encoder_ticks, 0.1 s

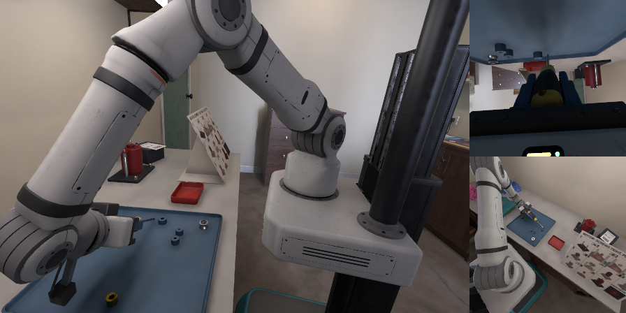R joints -51 54 92 -40 85 -25, 456 265 862, 13 -86 -50, 99 15 0, 33. Torso joints 484. Base. Camera 156 613 1164, 19 -93 -31, -97 -22 6
1466,2662,3093,1596,3015,1768,33,484,0,0,2048

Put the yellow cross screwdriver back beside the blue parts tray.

1466,2661,3095,1596,3014,1769,24,484,0,0,2048
